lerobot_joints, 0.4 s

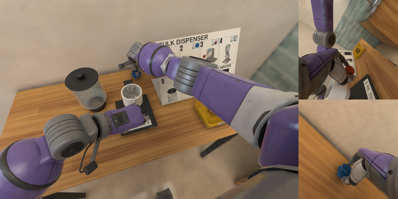R joints 78 13 -67 37 33 -47 33, 684 -169 840, -1 -14 -99, 100 -1 0, 23, tips 15 21 124, 15 73 125, 7 44 74, -10 40 66. L joints 45 36 -59 132 -135 49 155, 319 -69 967, 35 -33 -88, 8 94 -33, 14, tips 17 -27 124, 17 -67 125, 6 -45 63, -10 -43 55. Torso joints 493. Base. Head -22 55. Camera 119 -27 1375, 54 -21 -82, -37 -93 0
{"right_j1.pos": 77.8, "right_j2.pos": 12.6, "right_j3.pos": -66.6, "right_j4.pos": 36.6, "right_j5.pos": 32.8, "right_j6.pos": -46.5, "right_j7.pos": 33.3, "right_grip.pos": 24, "right_thumb_x.pos": 15.4, "right_thumb_y.pos": 20.7, "right_thumb_z.pos": 124.1, "right_index_x.pos": 15.2, "right_index_y.pos": 72.9, "right_index_z.pos": 125.2, "right_middle_x.pos": 6.6, "right_middle_y.pos": 43.9, "right_middle_z.pos": 74.4, "right_ring_x.pos": -9.9, "right_ring_y.pos": 40.2, "right_ring_z.pos": 66.4, "left_j1.pos": 45.2, "left_j2.pos": 36.3, "left_j3.pos": -59.0, "left_j4.pos": 132.5, "left_j5.pos": -134.9, "left_j6.pos": 49.2, "left_j7.pos": 155.4, "left_grip.pos": 15, "left_thumb_x.pos": 17.2, "left_thumb_y.pos": -26.9, "left_thumb_z.pos": 123.6, "left_index_x.pos": 17.0, "left_index_y.pos": -67.1, "left_index_z.pos": 125.5, "left_middle_x.pos": 6.3, "left_middle_y.pos": -45.1, "left_middle_z.pos": 62.8, "left_ring_x.pos": -9.9, "left_ring_y.pos": -42.9, "left_ring_z.pos": 55.5, "t1.pos": 492.6, "forward.pos": 0.0, "left.pos": 0.0, "turn_left.pos": 0.0, "pan.pos": -21.7, "tilt.pos": 54.6}

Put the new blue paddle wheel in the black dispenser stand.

{"right_j1.pos": 77.8, "right_j2.pos": 12.6, "right_j3.pos": -66.7, "right_j4.pos": 36.6, "right_j5.pos": 32.8, "right_j6.pos": -46.5, "right_j7.pos": 33.3, "right_grip.pos": 9, "right_thumb_x.pos": 15.4, "right_thumb_y.pos": 31.9, "right_thumb_z.pos": 124.1, "right_index_x.pos": 15.3, "right_index_y.pos": 61.7, "right_index_z.pos": 125.2, "right_middle_x.pos": 6.5, "right_middle_y.pos": 44.0, "right_middle_z.pos": 73.9, "right_ring_x.pos": -9.9, "right_ring_y.pos": 39.5, "right_ring_z.pos": 65.8, "left_j1.pos": 45.1, "left_j2.pos": 36.4, "left_j3.pos": -59.0, "left_j4.pos": 132.5, "left_j5.pos": -134.9, "left_j6.pos": 49.2, "left_j7.pos": 155.5, "left_grip.pos": 0, "left_thumb_x.pos": 21.7, "left_thumb_y.pos": -59.9, "left_thumb_z.pos": 109.6, "left_index_x.pos": 20.8, "left_index_y.pos": -32.0, "left_index_z.pos": 109.5, "left_middle_x.pos": 6.3, "left_middle_y.pos": -45.1, "left_middle_z.pos": 62.8, "left_ring_x.pos": -9.9, "left_ring_y.pos": -42.5, "left_ring_z.pos": 55.8, "t1.pos": 492.6, "forward.pos": -0.1, "left.pos": -0.1, "turn_left.pos": 0.0, "pan.pos": -21.7, "tilt.pos": 54.6}
